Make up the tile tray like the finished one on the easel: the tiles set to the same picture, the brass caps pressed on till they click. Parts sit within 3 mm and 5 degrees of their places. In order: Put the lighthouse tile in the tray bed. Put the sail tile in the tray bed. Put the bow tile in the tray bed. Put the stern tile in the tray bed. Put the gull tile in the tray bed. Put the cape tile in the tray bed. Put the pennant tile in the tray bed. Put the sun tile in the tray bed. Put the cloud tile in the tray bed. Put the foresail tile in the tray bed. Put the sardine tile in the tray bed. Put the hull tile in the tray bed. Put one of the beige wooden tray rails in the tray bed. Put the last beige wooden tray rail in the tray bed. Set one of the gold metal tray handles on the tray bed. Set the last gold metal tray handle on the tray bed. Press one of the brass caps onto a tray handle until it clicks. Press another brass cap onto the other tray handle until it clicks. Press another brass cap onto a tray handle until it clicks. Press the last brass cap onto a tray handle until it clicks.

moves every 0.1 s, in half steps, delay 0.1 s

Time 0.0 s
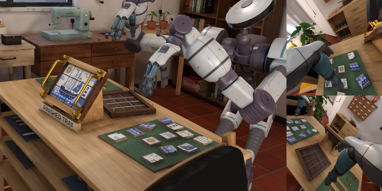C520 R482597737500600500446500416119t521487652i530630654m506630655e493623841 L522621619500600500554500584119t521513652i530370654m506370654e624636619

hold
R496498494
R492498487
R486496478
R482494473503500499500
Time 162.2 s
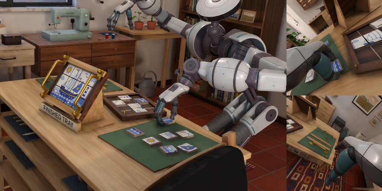C520 R471605846500600500417500444119t521486652i530630654m506630655e545605946 L537671657498600499577502564055t522481653i530407655m506407654e663609623

L500496500
L500496500
hold
Lt499494499
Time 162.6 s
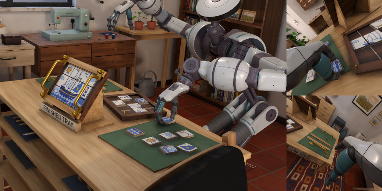C520 R471605846500600500417500444119t521486652i530630654m506630655e545605946 L537671657498600499577502564055t522481653i530407655m506407654e663609623

hold
hold
L500496500
L500492500
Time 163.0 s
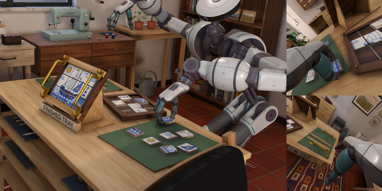C520 R471605846500600500417500444119t521486652i530630654m506630655e545605946 L537671657498600499577502564054t521481653i530407655m506407654e663609623

L500488500
L499486501
L499482501
L497480500
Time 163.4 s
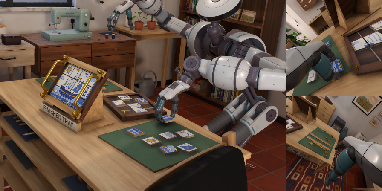C520 R471605846500600500417500444119t521486652i530630654m506630655e545605946 L537668657498600499577503564054t521481653i530407655m506407654e663609623

L492480503500502500500
L486480506500504500500
L478486510500506500500e476482497
L469494510500510500500
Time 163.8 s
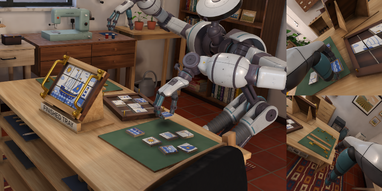C520 R471605846500600500417500444119t521486652i530630654m506630655e545604946 L535664658498600499578502563054t521481653i530407655m506407654e660606623

L464500513500518500500
L463502518500524500500
L461498519500528500500
L461498519500530500500
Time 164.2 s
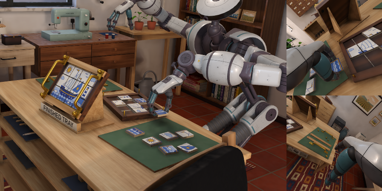C520 R471605846500600500417500444119t521486652i530630654m506630655e545604946 L528664661498600499585502553054t521481653i530407655m506407654e655605622

L463498523501530501500
Re500502500 L466498526501532501500e479488500
L468498530501534501500t501494500
L469500534501534501500
